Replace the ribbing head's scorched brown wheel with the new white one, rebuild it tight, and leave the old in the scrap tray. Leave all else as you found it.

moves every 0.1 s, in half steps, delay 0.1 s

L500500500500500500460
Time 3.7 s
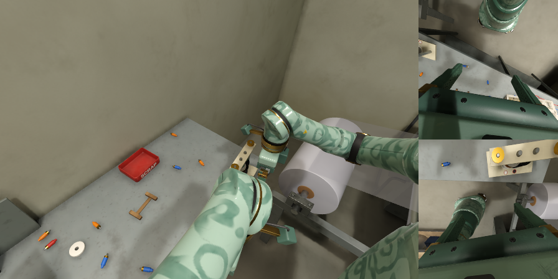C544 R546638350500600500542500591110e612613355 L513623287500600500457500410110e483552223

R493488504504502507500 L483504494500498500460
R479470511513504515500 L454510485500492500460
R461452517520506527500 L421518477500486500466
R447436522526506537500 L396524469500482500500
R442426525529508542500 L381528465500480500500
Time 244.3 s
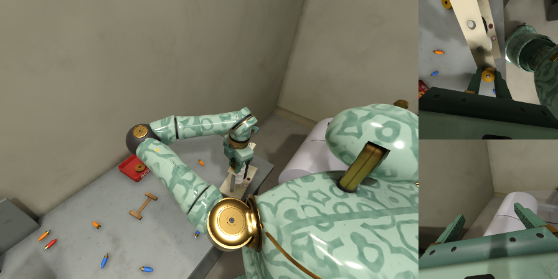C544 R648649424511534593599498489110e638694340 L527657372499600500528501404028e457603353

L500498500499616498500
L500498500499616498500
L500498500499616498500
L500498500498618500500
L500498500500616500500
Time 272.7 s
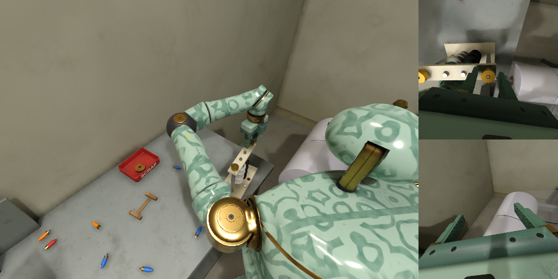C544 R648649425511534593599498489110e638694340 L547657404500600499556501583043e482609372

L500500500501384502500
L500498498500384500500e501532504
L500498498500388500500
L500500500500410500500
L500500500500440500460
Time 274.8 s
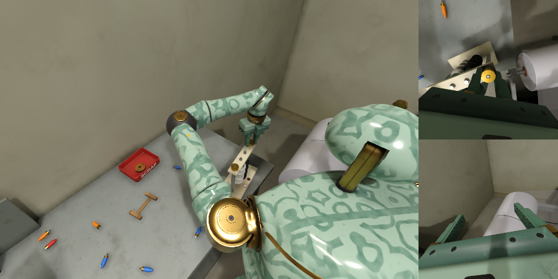C544 R648649425511534593599498489110e638694340 L547657404499600500598501517028e482604371

L500498500500618498500
L500498500500616498500
L500498500499616498500
L502498500499616498500
L502498500499616498500
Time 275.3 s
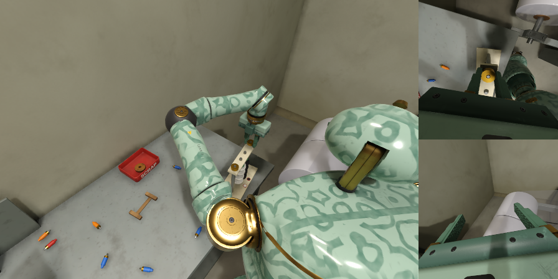C544 R648649425511534593599498489110e638694340 L547657404500600500562501422028e482600370

L502498500500616498500
L502498500500618498500
L502498500498616500500
L502498500498616500500
L502498500498618500500
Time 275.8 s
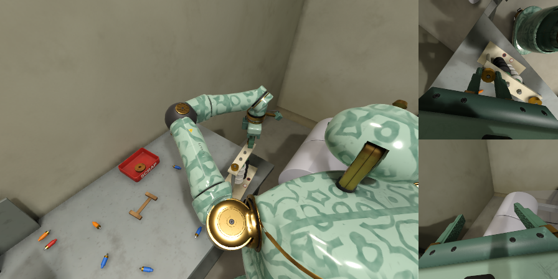C544 R648649425511534593599498489110e638694340 L547658404500600501472501404028e483597370

L500498500498618500500
L500498500500616500500
L500498500500612500500
L500498500500592500500
L500498500500566500515
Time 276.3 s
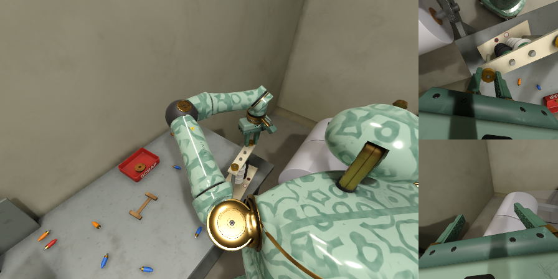C544 R648649425511534593599498489110e638694340 L547658404500600500401500487028e483594369

L500498500500536500500
hold
L500498498
L500498498500492500500
L500500498500452500500
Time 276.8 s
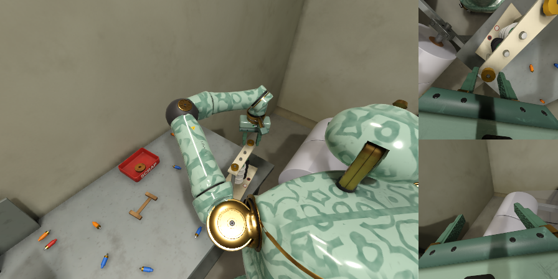C544 R648649425511534593599498489110e638694340 L547657404500600500400500509043e484593369

L500500498500408500500
L500500500500386500500
L500498500500384500500
L500498500500384500500
L500500498500382500500e495516503
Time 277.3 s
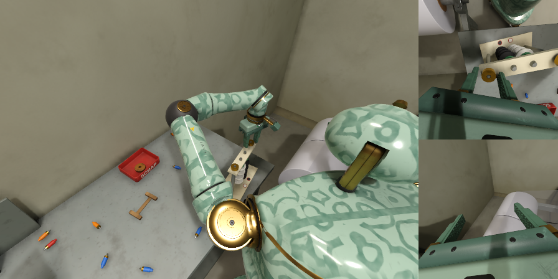C544 R648649425511534593599498489110e638694340 L547657404500600500429500430043e483596369

L499500498500382500500
L499500498500382500500
L500500498500384502500
L502500500500384502500
L500498500501384502500
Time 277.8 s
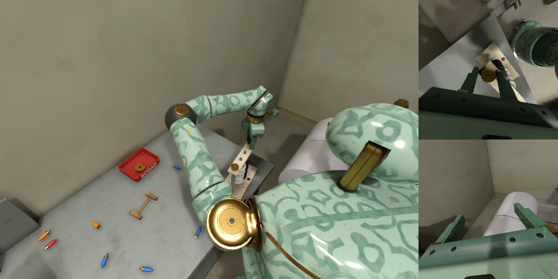C544 R648649425511534593599498489110e638693339 L547657404500600500518500402043e482599370

L499498498502382500500
L500498498502382500500
L500500498500382500500
L500500500500382502500e499524506
L500500498500384502500
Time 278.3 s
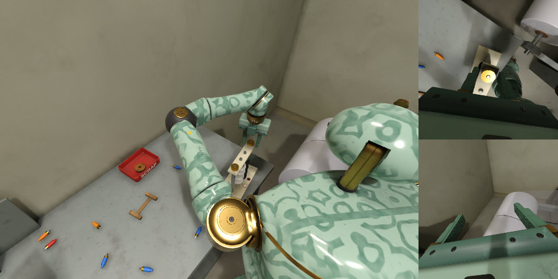C544 R648649425511534593599498489110e638694340 L547657404500600500598500479043e482604371

L500500498500384500500
L500498498502382500500
L500500498500382502500
L500500500500384502500
L500500500500384500500
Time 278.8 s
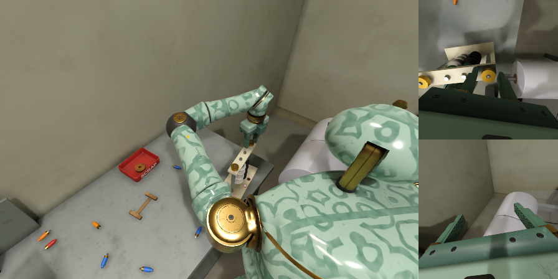C544 R648649425511534593599498489110e638694340 L547657404500600500564501576043e482609372

L500500498500384500500
L500500498500382502500
L500500498500388502500
L500500498500412502500
L499500498500440500460
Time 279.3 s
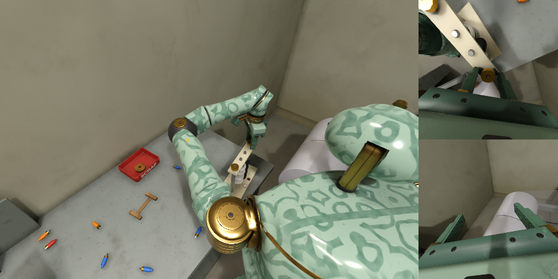C544 R648649425511534593599498489110e638694340 L547657404500600499475501597043e482614373

L500498500500470500460
L500500500500490500460
hold
hold
hold
L500500500500548500500
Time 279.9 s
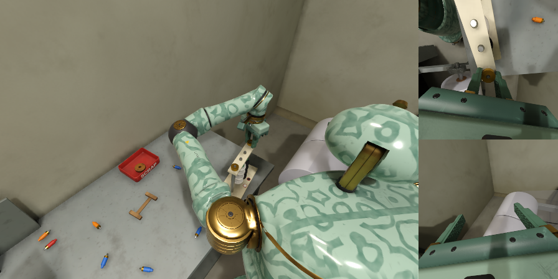C544 R648649425511534593599498489110e638694340 L547657404500600499449501586028e482616373

L500500500500596500500
L500500500500616498500
L500498500500616498500
L500498500500616500500
L500498500500616500500
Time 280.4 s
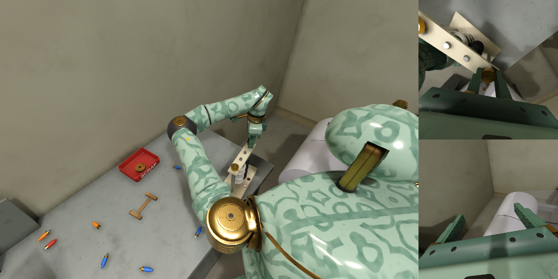C544 R648649425511534593599498489110e638694340 L547657404500600500523500597028e482611373

L500498500500616500500
L500498500500616498500
L500498500500616498500
L500498500500616498500
L500498500500616498500
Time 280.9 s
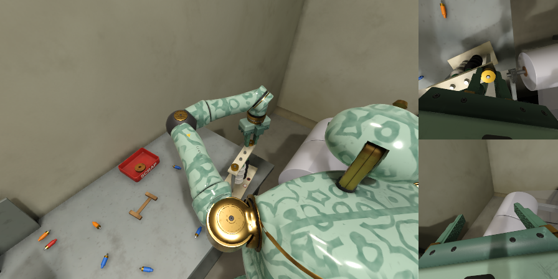C544 R648649425511534593599498489110e638694340 L547658404499600500596501527028e482605372

L500498500500618498500
L500498500500616498500
L500498500500616498500
L500498500499616498500
L500498500499616498500
